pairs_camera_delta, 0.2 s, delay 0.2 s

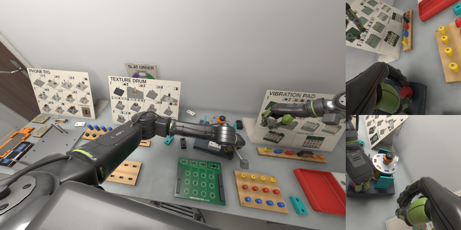R 427 45 514, -7 70 71, -62 -59 52, 9, tips 16 35 125, 23 59 126, 6 58 125, -10 40 66, -21 39 60. L 284 172 577, -1 59 81, -94 26 -20, 18, tips 15 -29 124, 23 -62 125, 6 -62 125, -10 -43 56, -22 -42 51. Base. Camera 610, 0 -66 -75

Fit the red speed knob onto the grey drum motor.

R: position x=+0 y=+0 z=+0 rotation rx=+0.0 ry=+0.0 rz=+0.0 grip=-1 thumb thumb_x=+0 thumb_y=+0 thumb_z=+0 index index_x=+0 index_y=+0 index_z=+0 middle middle_x=+0 middle_y=+0 middle_z=+0 ring ring_x=+0 ring_y=+0 ring_z=+0 little little_x=+0 little_y=+0 little_z=+0 | L: position x=-1 y=+2 z=+2 rotation rx=+0.0 ry=+0.0 rz=+0.0 grip=-15 thumb thumb_x=+1 thumb_y=-16 thumb_z=-5 index index_x=-2 index_y=+9 index_z=-3 middle middle_x=+0 middle_y=+7 middle_z=-3 ring ring_x=+0 ring_y=+0 ring_z=+0 little little_x=+1 little_y=+1 little_z=+0 | base forward=+0 left=+0 turn_left=+0.0
